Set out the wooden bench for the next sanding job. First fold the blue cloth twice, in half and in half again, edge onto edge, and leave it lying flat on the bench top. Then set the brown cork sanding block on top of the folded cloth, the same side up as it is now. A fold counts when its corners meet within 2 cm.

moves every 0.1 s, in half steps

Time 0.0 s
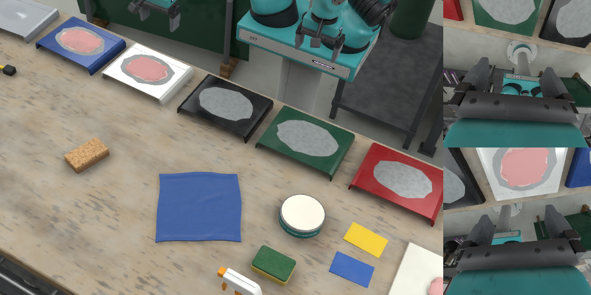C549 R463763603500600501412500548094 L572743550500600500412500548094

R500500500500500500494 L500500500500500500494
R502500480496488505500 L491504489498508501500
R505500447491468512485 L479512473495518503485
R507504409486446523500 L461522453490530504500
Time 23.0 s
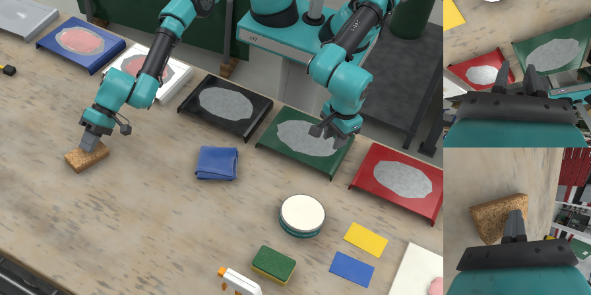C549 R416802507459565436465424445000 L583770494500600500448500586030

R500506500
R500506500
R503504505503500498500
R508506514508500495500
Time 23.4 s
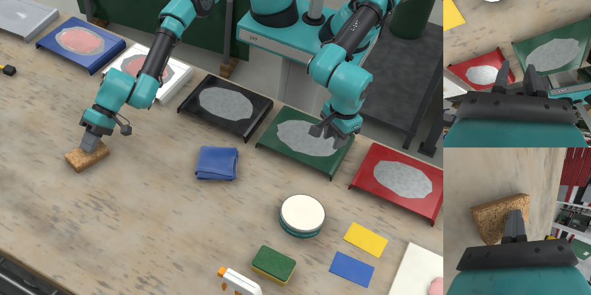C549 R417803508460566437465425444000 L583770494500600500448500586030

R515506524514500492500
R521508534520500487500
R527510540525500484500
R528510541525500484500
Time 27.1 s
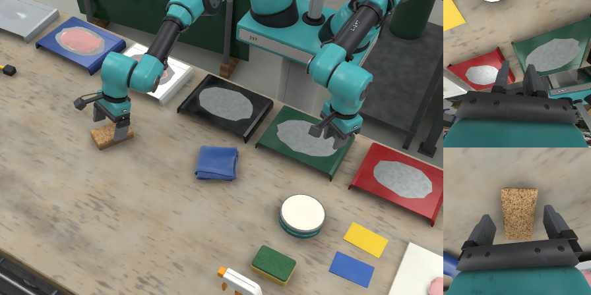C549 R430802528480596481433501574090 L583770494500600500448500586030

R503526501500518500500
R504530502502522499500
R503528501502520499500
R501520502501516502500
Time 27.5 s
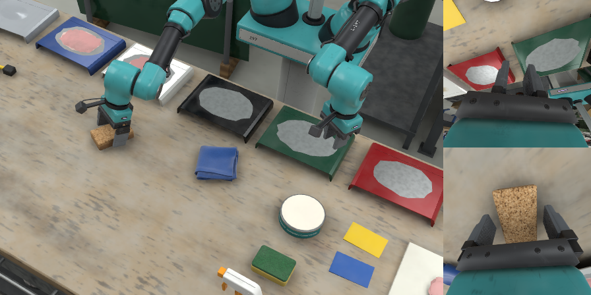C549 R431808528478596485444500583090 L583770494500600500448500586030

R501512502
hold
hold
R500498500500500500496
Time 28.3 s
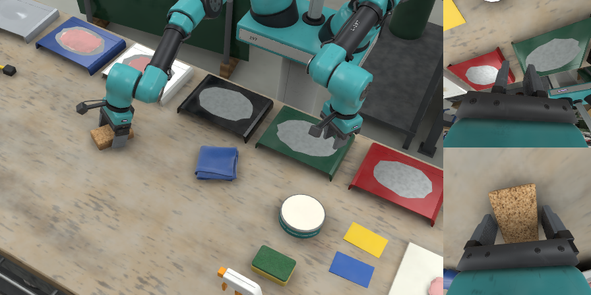C549 R431809528476596486448500585083 L583770494500600500448500586030

hold
R500500500500500500496
hold
R500500500500500500496
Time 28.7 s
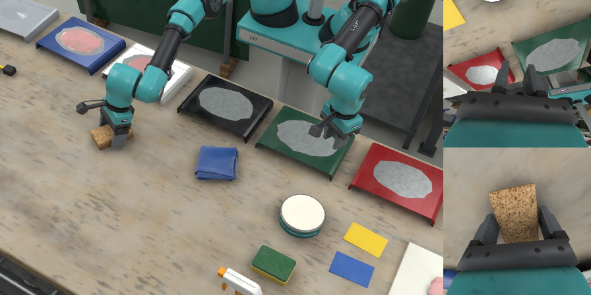C549 R431809528476596486448500585075 L583770494500600500448500586030

hold
R500500500500500500496
hold
R500500500500500500496
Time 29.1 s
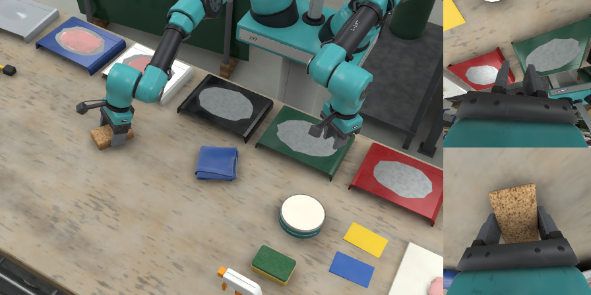C549 R431809528476596486448500585067 L583770494500600500448500586030

hold
R500500500500500500496
hold
R500500500500500500496
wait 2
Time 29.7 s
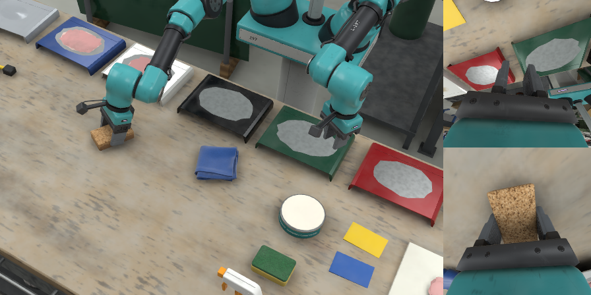C549 R431809528476596486448500585062 L583770494500600500448500586030

R508480497500498500500
R517458494500494500500
R535444488500488500500
R552450484500482500500
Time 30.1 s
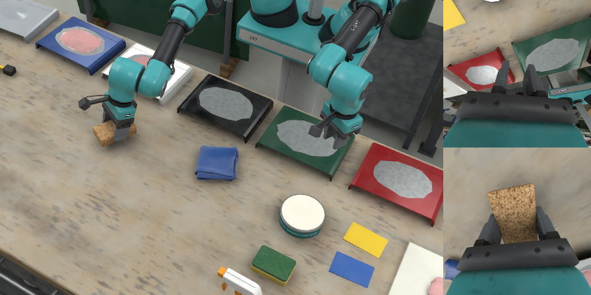C549 R435802527477596485444500583062 L583770494500600500448500586030

R572462479500474500500
R587484474500468500500
R606496467500460500500
R624496461499452498500
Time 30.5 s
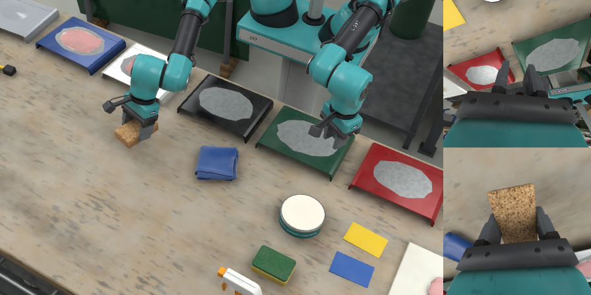C549 R453797521481596480426499567062 L583770494500600500448500586030

R636496458499448498500
R641496457500448500500
R636498460500452500500
R628500463502456499500
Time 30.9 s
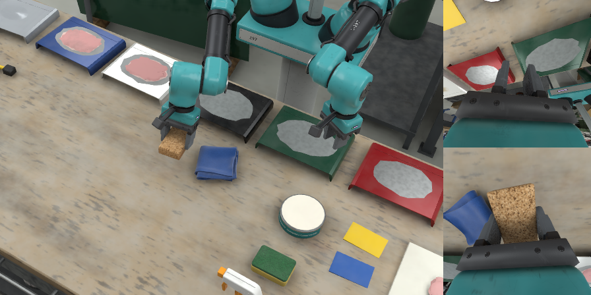C549 R483797512490596474406500534062 L583770494500600500448500586030

R613498465500464500500
R595500471500474500500
R572504479499486498500
R552512484
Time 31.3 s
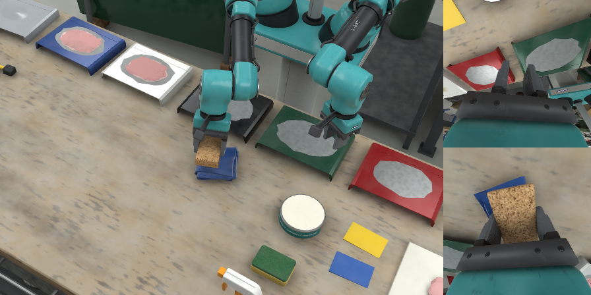C549 R504797505496596473401500515062 L583770494500600500448500586030

R538522488500498500500
R530530491
R520532495
R510522496
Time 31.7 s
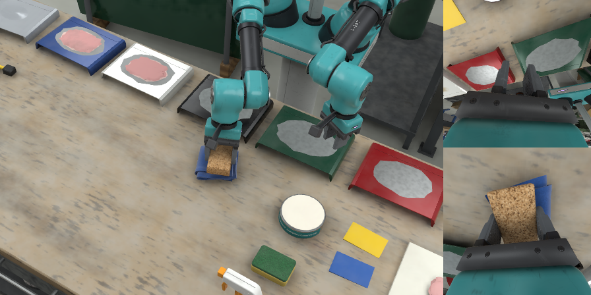C549 R511803503496596473401500514062 L583770494500600500448500586030

R503512498
hold
hold
R501502502500500500516
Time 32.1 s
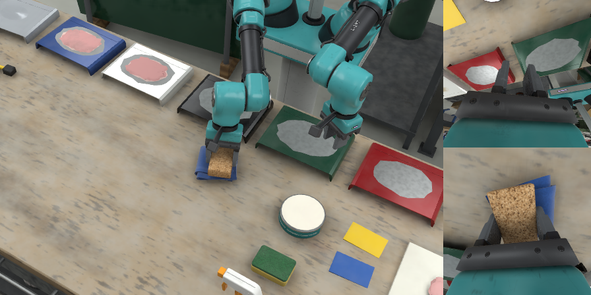C549 R511804503496596473401500514062 L583770494500600500448500586030

hold
R500500500
hold
R500496500
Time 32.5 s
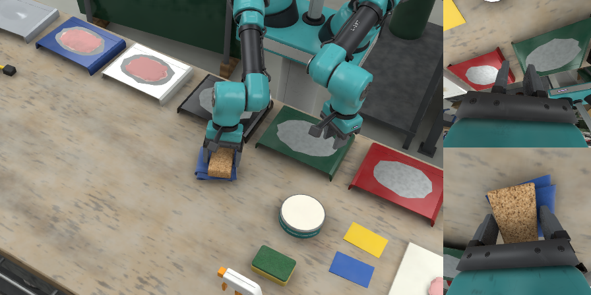C549 R511804503496596473401500514078 L583770494500600500448500586030

R500484500
R501466502
R501446506
R501430513
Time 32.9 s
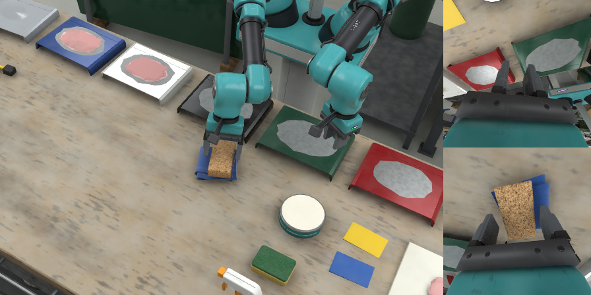C549 R511795504496596473401500514078 L583770494500600500448500586030

R504426528
R508426542
R510426562
R513430577
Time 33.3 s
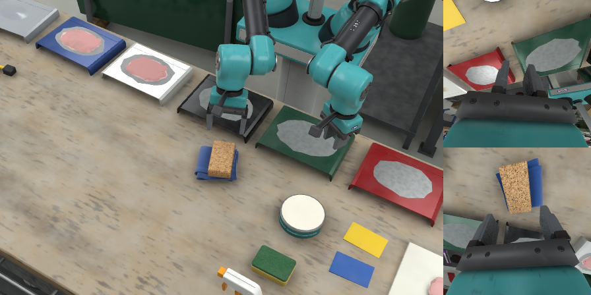C549 R513779515496596472401500514078 L583770494500600500448500586030

R512440575 L500500500
R508460559
R504480533
hold
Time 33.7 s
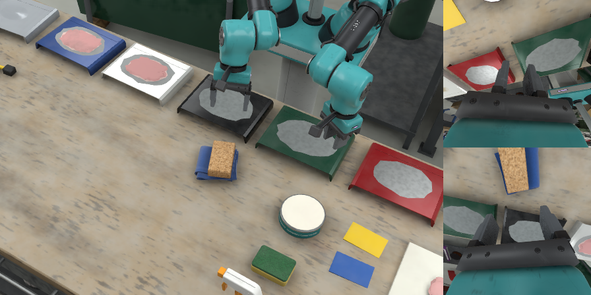C549 R515772525496596472401500514078 L583770494500600500448500586030

hold
hold
hold
hold
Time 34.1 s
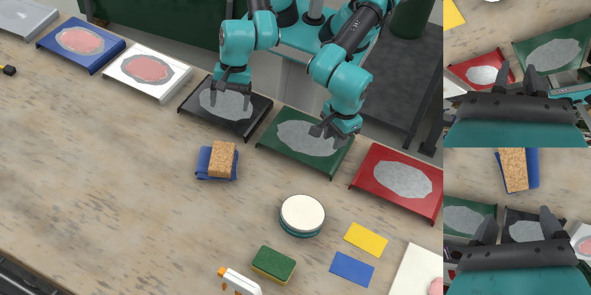C549 R515772525496596473401500514078 L583770494500600500448500586030

hold
hold
hold
hold
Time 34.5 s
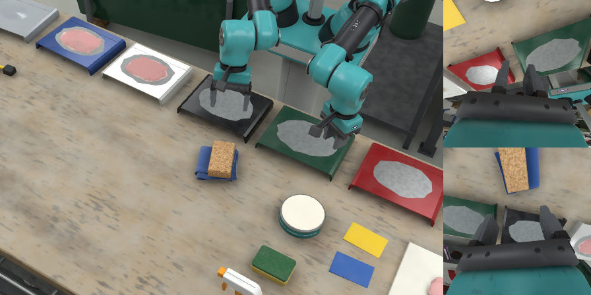C549 R515772525496596473401500514078 L583770494500600500448500586030

done
